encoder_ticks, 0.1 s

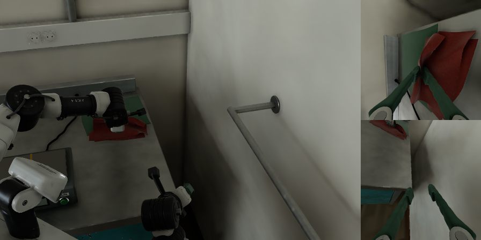R joints 83 21 -63 135 41 -106 -27, 595 -76 1001, 78 22 -58, 59 -58 57, 43. L joints 135 15 -124 57 -61 -25 -99, 891 374 912, 61 47 -64, -51 -39 -77, 3. Torso joints 327. Camera -129 -471 1878, 70 39 -59, 49 -87 2
2997,2285,1335,3582,2510,837,1738,43,3583,2218,640,2695,1351,1764,923,3,327

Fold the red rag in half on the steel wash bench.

2998,2284,1336,3582,2509,836,1738,43,3566,2218,623,2646,1399,1769,884,5,326
